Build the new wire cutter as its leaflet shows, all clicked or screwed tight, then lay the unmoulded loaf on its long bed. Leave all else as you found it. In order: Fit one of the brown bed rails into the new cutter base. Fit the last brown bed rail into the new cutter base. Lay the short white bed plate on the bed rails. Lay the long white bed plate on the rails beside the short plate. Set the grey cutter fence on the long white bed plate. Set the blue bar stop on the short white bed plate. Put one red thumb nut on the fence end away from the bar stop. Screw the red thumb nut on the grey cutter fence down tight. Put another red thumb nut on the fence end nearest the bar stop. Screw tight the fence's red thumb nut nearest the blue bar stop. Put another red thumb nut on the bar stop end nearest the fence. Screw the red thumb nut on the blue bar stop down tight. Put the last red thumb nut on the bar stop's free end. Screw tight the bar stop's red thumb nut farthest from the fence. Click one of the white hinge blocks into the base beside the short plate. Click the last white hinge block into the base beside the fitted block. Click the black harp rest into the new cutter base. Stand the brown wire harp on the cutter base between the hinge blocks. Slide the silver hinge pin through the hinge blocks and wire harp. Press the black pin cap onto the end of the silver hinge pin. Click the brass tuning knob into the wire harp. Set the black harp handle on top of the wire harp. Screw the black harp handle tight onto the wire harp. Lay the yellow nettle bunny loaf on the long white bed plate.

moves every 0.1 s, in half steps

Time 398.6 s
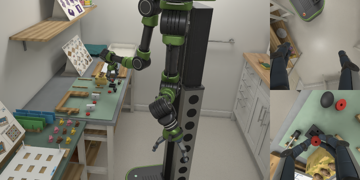C528 R455724717497600498423496436019t500482644i512518646m488518647e511660655 L544699471499600506589503455126t500575645i512426647m488426647e549659557

hold
hold
hold
R505496525500488500500t500510497i500489496
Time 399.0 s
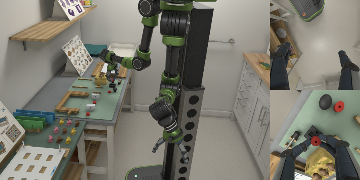C528 R455723716497600498424497435019t500482644i512518646m488518647e512660654 L544699470499600506589504455126t500575645i512426647m488426647e549659557

R506492548500474500500
R508486567500462500500
R508484576500458500500
R507484578500456500500
